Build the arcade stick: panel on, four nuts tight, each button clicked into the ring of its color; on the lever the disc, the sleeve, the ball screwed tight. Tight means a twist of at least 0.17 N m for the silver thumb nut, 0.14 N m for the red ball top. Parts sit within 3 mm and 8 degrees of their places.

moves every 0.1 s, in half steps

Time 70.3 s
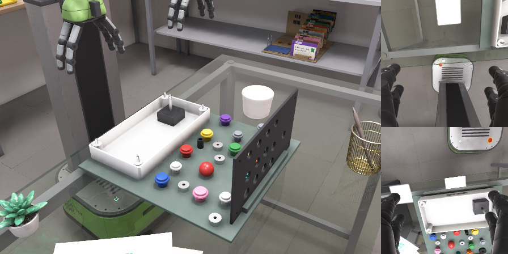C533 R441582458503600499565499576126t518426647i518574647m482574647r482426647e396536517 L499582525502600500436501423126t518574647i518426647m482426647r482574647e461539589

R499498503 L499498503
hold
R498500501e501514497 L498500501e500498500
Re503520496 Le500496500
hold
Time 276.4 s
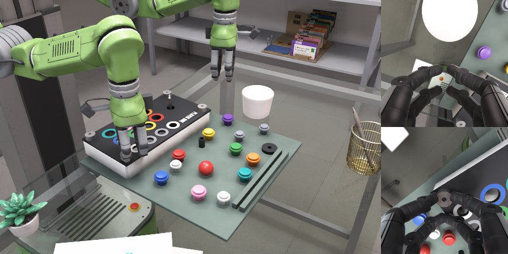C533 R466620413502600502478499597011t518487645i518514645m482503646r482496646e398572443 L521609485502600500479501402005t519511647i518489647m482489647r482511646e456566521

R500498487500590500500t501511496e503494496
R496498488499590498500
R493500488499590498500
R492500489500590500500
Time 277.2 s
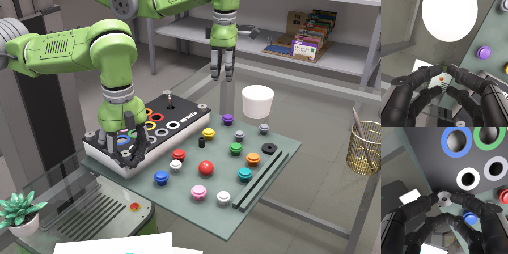C533 R465620408502600498591499541011t519487646i518514645m482504647r482497645e396568442 L521609485502600500479501402005t519511647i518489647m482489647r482511646e456566521

R486500499500590500500r500518491e492502502
R486500499500590500500e492502502
R485500501500590500500e491504505
R485500506500590500500e489506506
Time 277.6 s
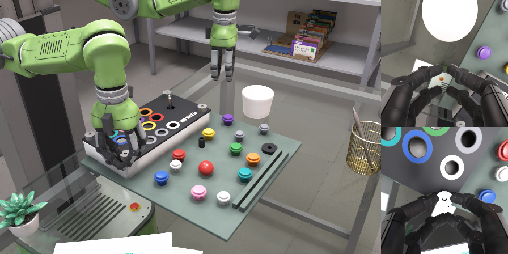C533 R463620406500600498597499474011t519487646i518514645m482505647r482498645e394568443 L521609485502600500479501402005t519511647i518489647m482489647r482511646e456566521

R486500508500590500500i500483493e489502506
R489500508500590500500e489500506
R490498510500590500500e491504505
R491498514500590500500e492504506
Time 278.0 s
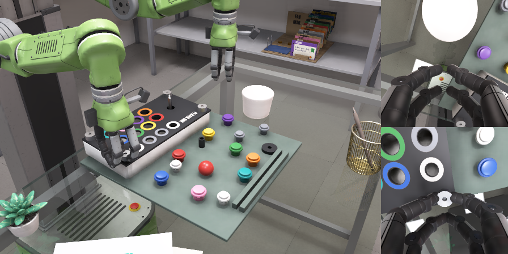C533 R460620407499600498558499419011t518487646i518514645m482505647r482498645e392569444 L521609485502600500479501402005t519511647i518489647m482489647r482511646e456566521

R494500514500590500500e494504506
R497500515500590500500e494500506
R497500515500590500500e496502505
R499498514500590500500e497502504
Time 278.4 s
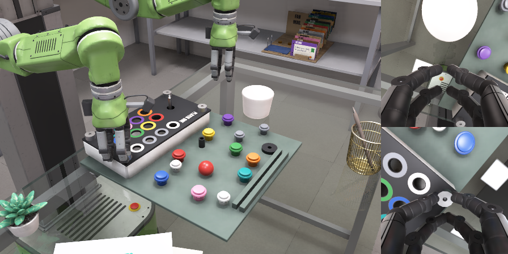C533 R459620410498600499493499400011t518487646i518515645m482505647r482498645e390569445 L521609485502600500479501402005t519511647i518489647m482489647r482511646e456566521

R501498515500588500500e501502502
R505500513500588500500m500478488r500517491e503496501
R505502509500570500500t500506498i500491497m500488494r500507497
R502504504500534500500t500499500i500499500m500502500r500497501
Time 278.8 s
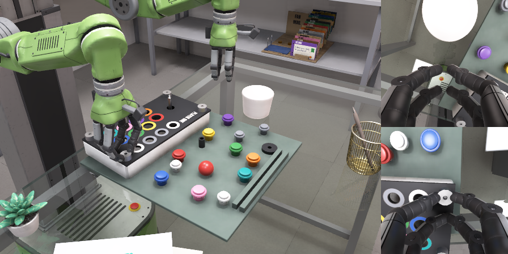C533 R459620412497600501437499423012t519488646i518516646m482505647r482497645e390568446 L521609485502600500479501402005t519511647i518489647m482489647r482511646e456566521

Rt500497500i500501500m500504500r500495501
Rt500496500i500502500m500506500r500494501
Rt500494501i500504500m500510500r500490501
R497502499t500490501i500509500m500516500r500485501
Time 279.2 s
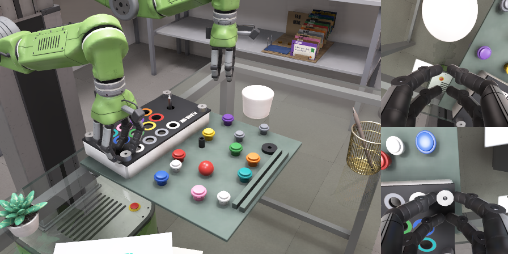C533 R459620412497600501434499425022t519482646i518520646m482510646r482490646e390568446 L521609485502600500479501402005t519511647i518489647m482489647r482511646e456566521

Rt500492500i500507500m500515500
Ri500504500r500491500
Rt500499500i500499500m500505500r500495500
R498500501t500501501i500497500m500501500
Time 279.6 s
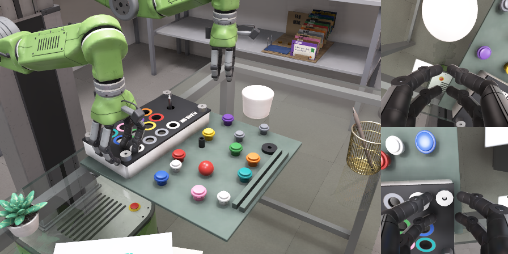C533 R459620412497600501434499425035t519475646i518526647m482524647r482478646e390568446 L521609485502600500479501402005t519511647i518489647m482489647r482511646e456566521

R496500497500474500500t500502500i500496499m500495499r500502500
R494498489500426500500t500506498i500491497m500489497r500509498
R496498484500394500500t500501500i500500501m500500501r500499500
R500496482500384500500t500499501i500502501m500503501r500496501
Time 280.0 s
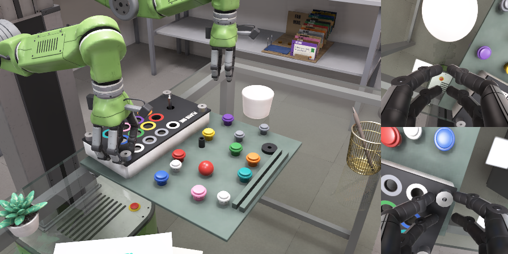C533 R459620410497600500476499403025t519479645i518520645m482518645r482482645e391570445 L521609485502600500479501402005t519511647i518489647m482489647r482511646e456566521

R503496485500384500500
R505496488500384500500
R507498492500384500500m500501500
R509498495499384498500m500501500
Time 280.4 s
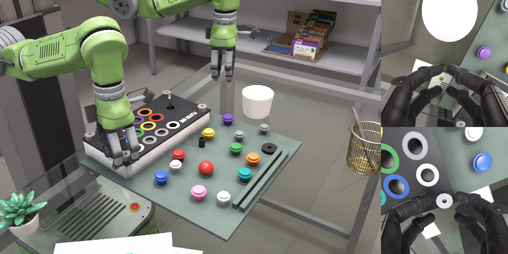C533 R461620408498600498560499420031t519477647i518523647m482523647r482477647e394573444 L521609485502600500479501402005t519511647i518489647m482489647r482511646e456566521

R510500497499384498500
R511500499500384500500
R509500500500386500500
R507500501500386500500
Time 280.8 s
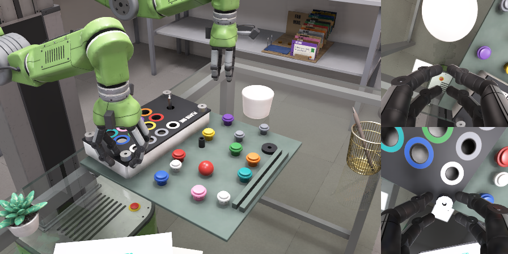C533 R464620409501600498600499495031t519477647i518523647m482524647r482476647e396577442 L521609485502600500479501402005t519511647i518489647m482489647r482511646e456566521

R508498502500384500500
R509498504500384500500e510504497
R506498508500384500500e506498499
R506498511500384500500e503498501
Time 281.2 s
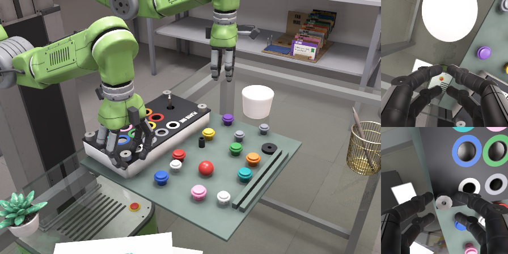C533 R465620410503600499567499574031t519477647i518523647m482524647r482476647e398578442 L521609485502600500479501402005t519511647i518489647m482489647r482511646e456566521

R503498510500384500500e501500502
R501498511500384500500e501502502
R499500512500384500500e497502504
R499500512500384500500e497500504
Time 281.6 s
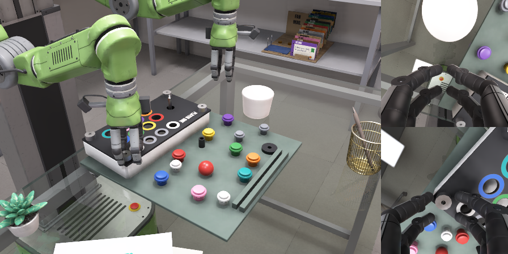C533 R464620413502600502485499599031t519477647i518523647m482524647r482476647e398578442 L521609485502600500479501402005t519511647i518489647m482489647r482511646e456566521

R498498513500384500500e496500505
R493498513500384500500e491502505
R490498512499384498500e489500506
R488500511500384500500e488502507
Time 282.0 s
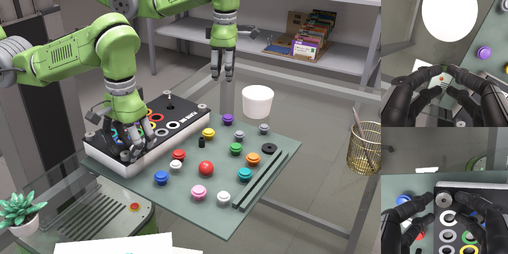C533 R463620414500600502414499551031t519477647i518523647m482524647r482476647e396578443 L521609485502600500479501402005t519511647i518489647m482489647r482511646e456566521

R484502508500384500500
R484502504500386500500
R487502500500412500500
R491500500500458500500
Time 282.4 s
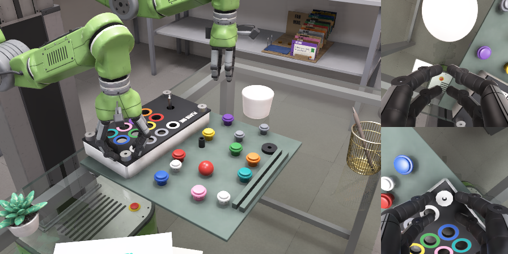C533 R460620414498600502404499474031t519477647i518523647m482523646r482476647e394581444 L521609485502600500479501402005t519511647i518489647m482489647r482511646e456566521

hold
hold
R498500501500500500500
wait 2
Rt500506500i500495500m500495500r500505500
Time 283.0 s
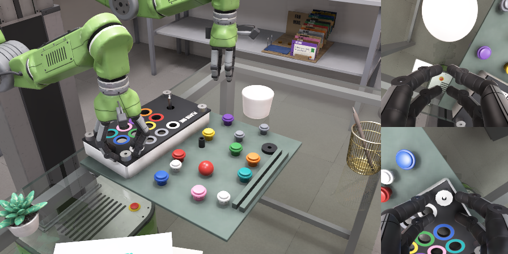C533 R460620414498600502405499469031t519477647i518523647m482523646r482476647e394581444 L521609485502600500479501402005t519511647i518489647m482489647r482511646e456566521

hold
Rt500506500i500495500r500505500
Rt500506500i500495500m500495500r500505500
R500500500500506500500t500506500i500495500m500495500r500505500
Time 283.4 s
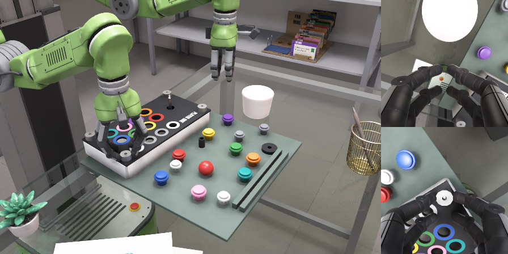C533 R460620414498600502405499469018t519484647i518518647m482518647r482482647e394581444 L521609485502600500479501402005t519511647i518489647m482489647r482511646e456566521

R501502502500516500500t500506500i500495500m500495500r500505500
R504502503500532500500t500501500i500494500m500495500r500505500
R506502503501550502500t500500499i500499500m500495500r500505500
R508502502500566500500m500495500r500505500
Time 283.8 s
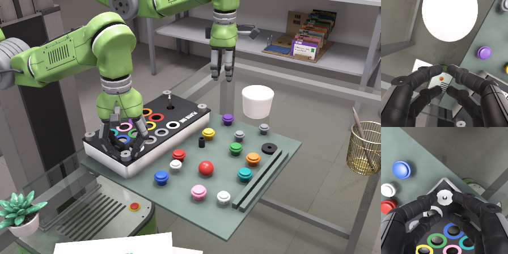C533 R461620415499600502400499499017t519484647i518517647m482512647r482488647e395580444 L521609485502600500479501402005t519511647i518489647m482489647r482511646e456566521

R511502499500580500500m500495500r500505500
R512502496502588499500m500495500r500505500
R511502494502590499500t500501500m500495500r500505500
R508502494500590500500t500504499i500494498m500496498r500504498
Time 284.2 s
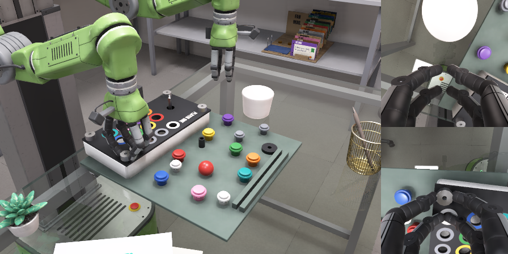C533 R464620415500600503421499561018t518484647i518517647m482507647r482493647e396576443 L521609485502600500479501402005t519511647i518489647m482489647r482511646e456566521

R507502492500590500500t500510496i500486495m500490494r500511494
R505502488499590498500t500515494i500480492m500483491r500517491
R504502486499588498500t500515494i500480492m500483491r500517491
R502500487500588500500
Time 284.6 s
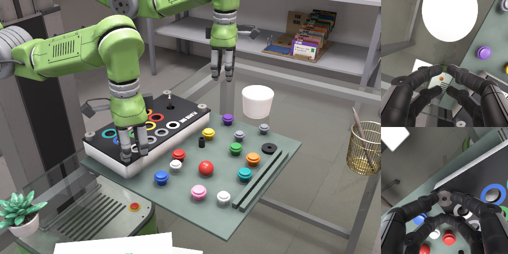C533 R466620413502600501476499597011t518487646i518514646m482504645r482496645e398573443 L521609485502600500479501402005t519511647i518489647m482489647r482511646e456566521

R501500488500590500500e504492495
R498502488499590498500
R495502487499590498500
R492502489500590500500
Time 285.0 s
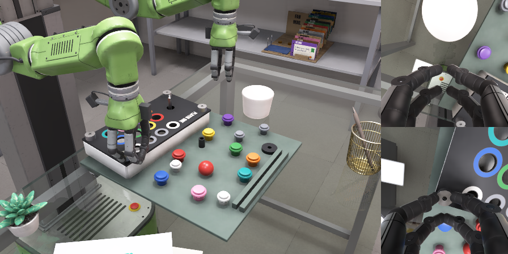C533 R467620410502600500544499590011t518487646i518514646m482503644r482494646e398570442 L521609485502600500479501402005t519511647i518489647m482489647r482511646e456566521

R488502490500590500500
R486502491500590500500
R487504493499590498500i500480491e492500502
R486504494499590498500e492504502
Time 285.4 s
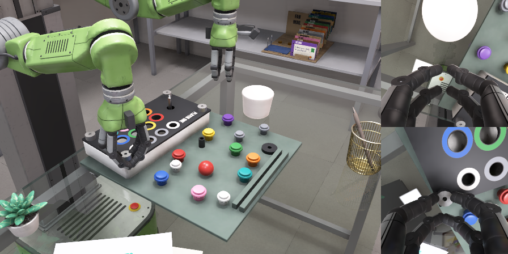C533 R465620408502600498591499542011t518487646i518514646m482502644r482494646e397567442 L521609485502600500479501402005t519511647i518489647m482489647r482511646e456566521

R486502496500590500500r500519490e492506502
R486502499500590500500e490502503
R485502501499590498500e489506506
R483502502499590498500e488506507
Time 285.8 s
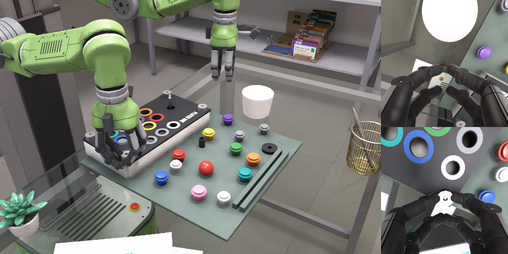C533 R463620407501600498597499475011t518488646i518515646m482502644r482494646e395568443 L521609485502600500479501402005t519511647i518489647m482489647r482511646e456566521

R484502504500590500500e488508507
R485502506498590501500
R485502510498590501500
R488502511498590501500
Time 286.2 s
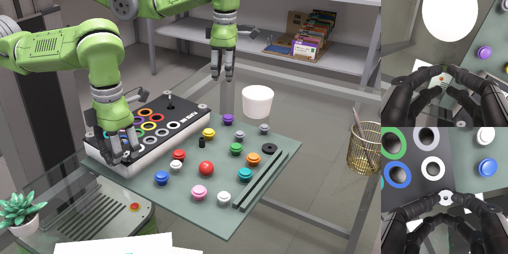C533 R460620407499600498559499419011t518488646i518516646m482502644r482494646e392567444 L521609485502600500479501402005t519511647i518489647m482489647r482511646e456566521

R491502514500590500500
R494502514500590500500
R497502515500590500500
R499502514499590503500
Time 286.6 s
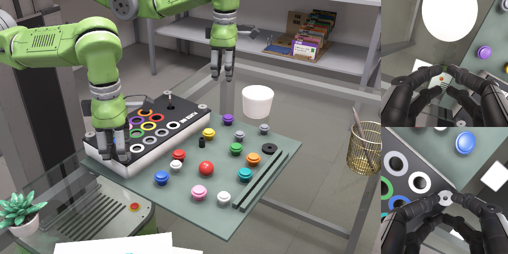C533 R458620409498600499495499400011t518488646i518515646m482503644r482494646e389564446 L521609485502600500479501402005t519511647i518489647m482489647r482511646e456566521

R501500515501590502500
R505502513500590500500
R505502513500590500500
R504502512500570500500t500506498i500490496m500497498r500506496
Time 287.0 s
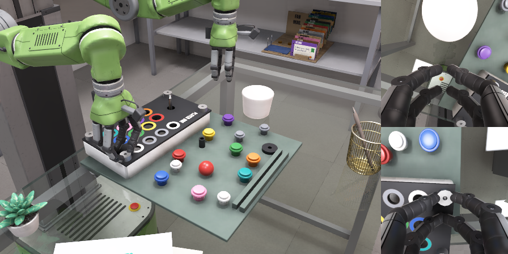C533 R458620412498600501435499424011t518487646i518515646m482503644r482494646e389564446 L521609485502600500479501402005t519511647i518489647m482489647r482511646e456566521

R501502506500534500500t500499500i500500501m500506501r500494500
Rt500496500i500504500m500510502r500491500
Rt500492501i500507500m500514503r500488501
Rt500490500i500510500m500516502r500487501
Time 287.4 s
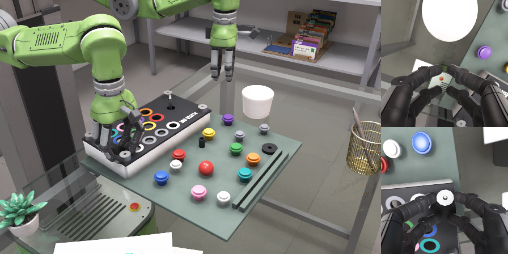C533 R458620413498600501428499430023t518482646i518521647m482514646r482485646e389564446 L521609485502600500479501402005t519511647i518489647m482489647r482511646e456566521

R500502500t500493500i500506500
Ri500502500m500508501r500492501
Ri500499500
R497502495500474500500i500498500
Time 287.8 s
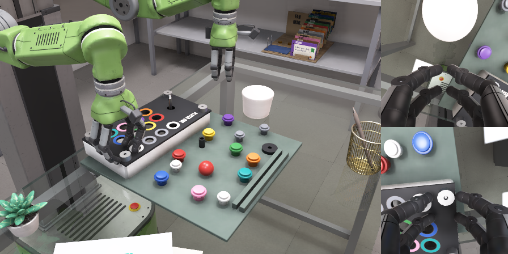C533 R459620413498600501430499429033t518476646i518525647m482523647r482476646e389564446 L521609485502600500479501402005t519511647i518489647m482489647r482511646e456566521

R493502488498426501500t500501500r500499500
R493502483498394501500
R495502482500384500500r500502500
R499500485500382500500
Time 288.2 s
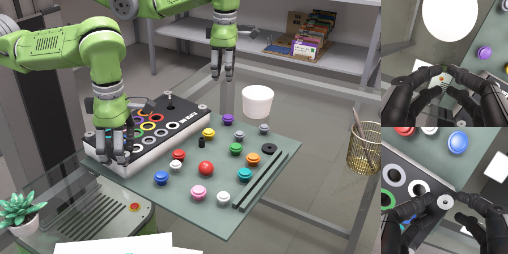C533 R459620409497600500499500400032t518477646i518525647m482523647r482475646e391567445 L521609485502600500479501402005t519511647i518489647m482489647r482511646e456566521

R502500487499382498500
R506500490499382498500
R509500491497382499500
R510500493497384499500
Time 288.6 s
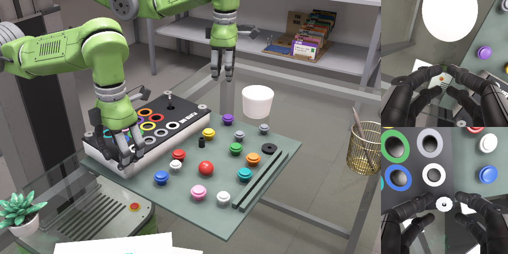C533 R462620408499600497578499437031t518477646i518524647m482523647r482476646e393570444 L521609485502600500479501402005t519511647i518489647m482489647r482511646e456566521

R509498495500384500500
R508498498500384500500
R509498500500384500500
R509498504500384500500
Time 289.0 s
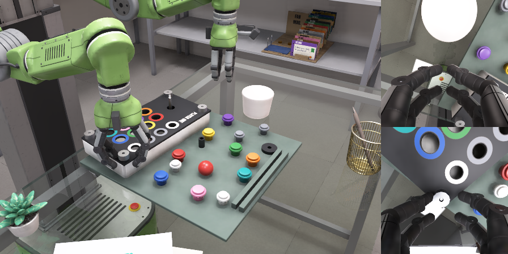C533 R464620408501600498598499520036t518476646i518528648m482523647r482477646e396574442 L521609485502600501479501402005t519511647i518489647m482489647r482511646e456566521

R506500508500382500500
R507498512500382500500t500501500i500496499
R507496512500384500500
R504496512500384500500
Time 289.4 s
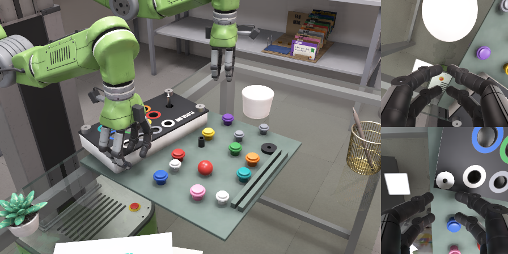C533 R465620411503600499547499588031t518477646i518523647m482523647r482477646e398577442 L521609485502600500479501402005t519511647i518489647m482489647r482511646e456566521

R503498510500382500500e503506501
R503500510500384500500e501500502
R499500512500384500500e497500504
R496498514500384500500e494498506
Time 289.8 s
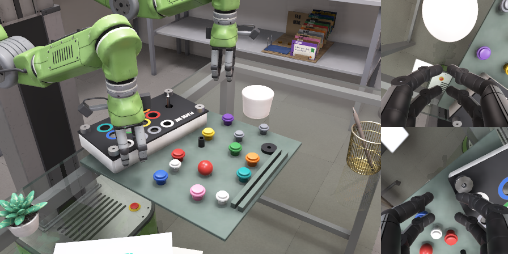C533 R465620413502600502461499592032t518477647i518525647m482523647r482477646e398578442 L521609485502600500479501402005t519511647i518489647m482489647r482511646e456566521

R490498512500384500500e491498505
R488500511500384500500e489502506
R482504509500384500500e488506507
R481506508500382500500i500504501
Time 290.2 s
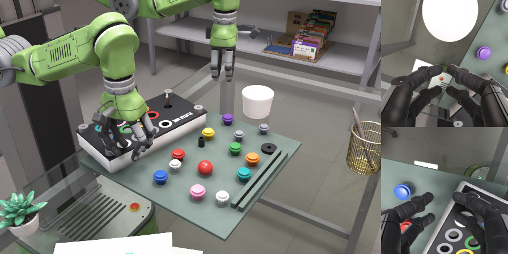C533 R462620414499600503404499528027t518477647i518520646m482523647r482477646e396578444 L521609485502600500479501402005t519511647i518489647m482489647r482511646e456566521

R482504505500382500500i500505502
R488500502500410500500i500503501
R492500498498458501500i500501500
Rm500507502
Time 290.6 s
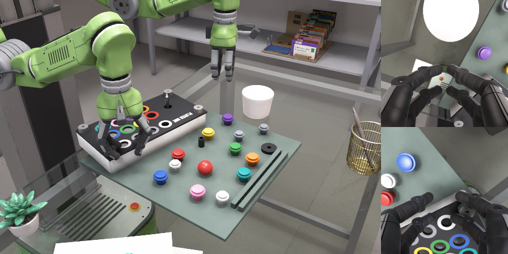C533 R461620415498600502403499476031t518477647i518524647m482516645r482477646e395581444 L521609485502600500479501402005t519511647i518489647m482489647r482511646e456566521

Rm500510502
R494502492m500511503
Rm500513503
Rm500515503
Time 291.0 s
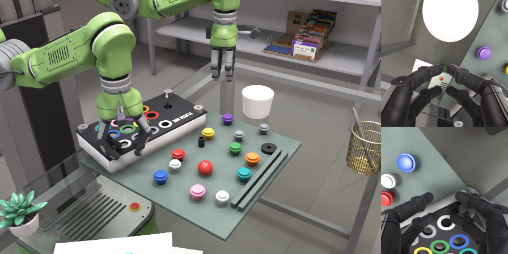C533 R461620415498600502403499477031t518477647i518524647m482516644r482477646e395581444 L521609485502600500479501402005t519511647i518489647m482489647r482511646e456566521

R476502502m500516504
R447502515m500518504
R440502519500500500500t500505500i500495500m500503503r500505500
R465502512
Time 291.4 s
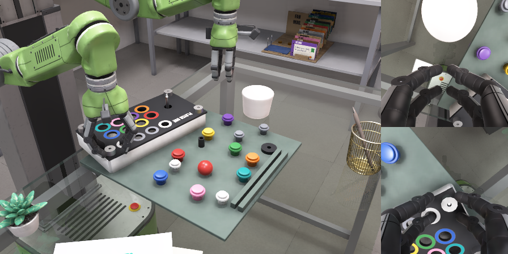C533 R452620417498600502403499476027t518479647i518522647m482524647r482479647e387581447 L521609485502600500479501402005t519511647i518489647m482489647r482511646e456566521

Rt500505500i500495500m500493499r500505500
Rt500505500i500495500m500493499r500505500
Rt500505500i500495500m500494500r500505500
Rt500505500i500495500m500495500r500505500
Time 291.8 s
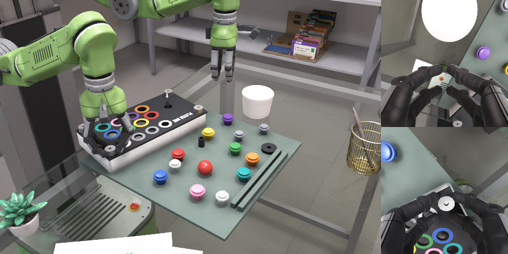C533 R452620417498600502403499476017t518485647i518518647m482516647r482485646e386581448 L521609485502600500479501402005t519511647i518489647m482489647r482511646e456566521

Rt500505500i500499500m500495500r500505500
Rt500505500m500495500r500505500
R499500503500506500500t500505500i500500499m500495500r500505500
R501502502500518500500t500505500m500495500r500505500
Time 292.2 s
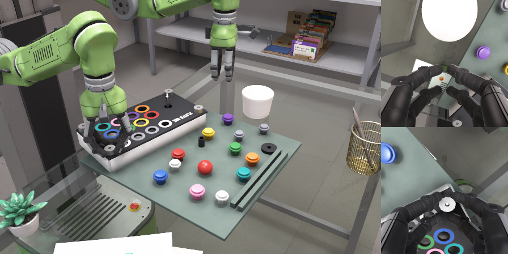C533 R452620418498600502402499480013t519490647i518519647m482510647r482490647e386581448 L521609485502600500479501402005t519511647i518489647m482489647r482511646e456566521

R503504501500534500500t500506500m500495500r500505500
R502502499500550500500t500505500m500495500r500505500
R504502498500566500500t500504498i500493498m500495498r500505498
R507504496500580500500t500509496i500484495m500487494r500513494
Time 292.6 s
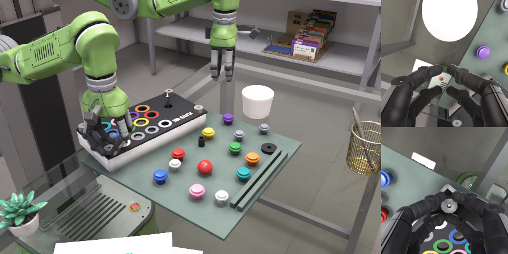C533 R453620417499600503402499521005t519496646i518517646m482506646r482495646e387579447 L521609485502600500479501402005t519511647i518489647m482489647r482511646e456566521

R507504496500588500500t500513493i500478492m500480490r500520490
R507502496501590497500i500480492m500481490r500519490
R507502496499590498500
R505500497500590500500t500508496m500482491
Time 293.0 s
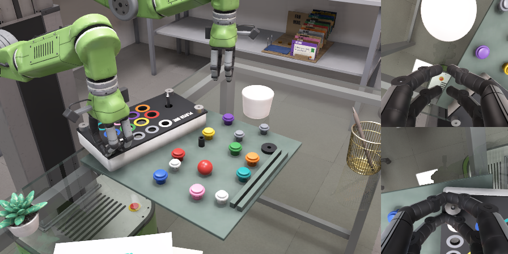C533 R454620416501600502437499578000t519500644i518507644m482504645r482497645e387576447 L520609484502600501479501402005t519511647i518489647m482489647r482511646e456566521

R504500500500590500500
R504502500499590498500i500489495
R501500497500590500500
R502500495499590498500
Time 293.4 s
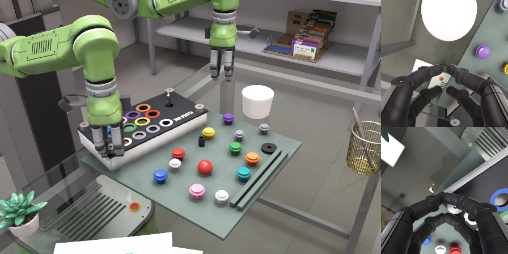C533 R454620415501600501499499600000t519497646i518505642m482504646r482496645e387572447 L520609485502600500479501402005t519511647i518489647m482489647r482511646e456566521

R503500496499592498500m500481490
R504502498499592498500t500513493e498490501
R502502499499592498500r500519490e498498501
R502504499501592497500e498506501
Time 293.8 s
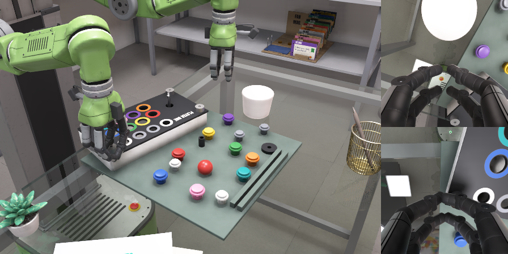C533 R453620413502600499562500578000t519494647i518502641m482505647r482495646e387569447 L520609485502600500479501402005t519511647i518489647m482489647r482511646e456566521

R501504502501590497500
R500506504499592498500
R501508506499592498500
R500508509500592500500
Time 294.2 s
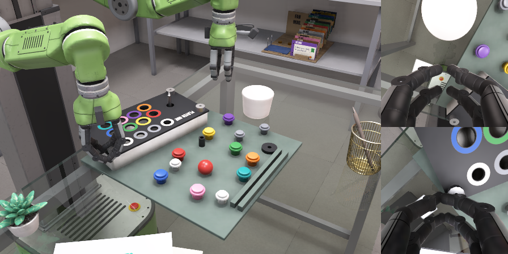C533 R453620412501600498598499522000t519493647i518501641m482505647r482495646e385567448 L520609485502600500479501402005t519511647i518489647m482489647r482511646e456566521

R498508510500592500500i500495498
R498508510497592499500
R502508508497592499500
R502508508500592500500
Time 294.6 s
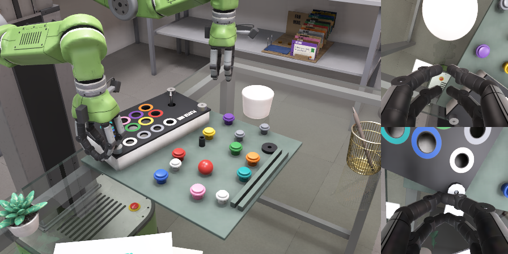C533 R451620413500600497590499455000t519493647i518502641m482505647r482495646e383564449 L520609485502600500479501402005t519511647i518489647m482489647r482511646e456566521

R500508509500592500500
R499508512500592500500
R504508512500592500500
R507508510498592501500
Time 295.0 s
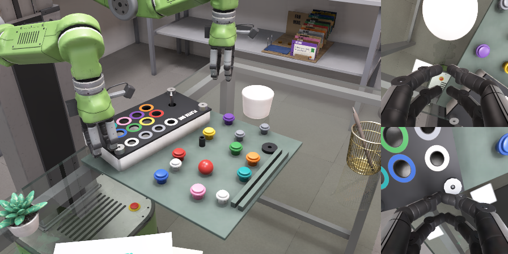C533 R450620415499600498541499409000t519495646i518503641m482504646r482496646e381564450 L520609485502600500479501402005t519511647i518489647m482489647r482511646e456566521

R509508509498590501500
R509504509500590500500
R508502511500590500500
R507502510500590500500i500487495
